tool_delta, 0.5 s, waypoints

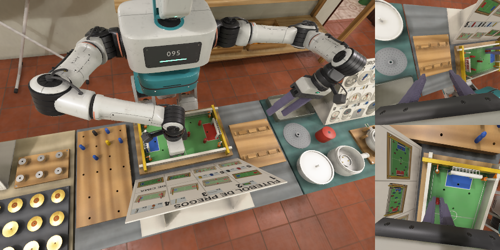R 2 725 259, 0 100 0, -24 0 97, 12. L 401 608 385, -33 94 -8, -92 -34 -22, 76. Base. Camera 747, 7 89 46, 100 -8 0

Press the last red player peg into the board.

R500500500500500500515 L501500500500500500500
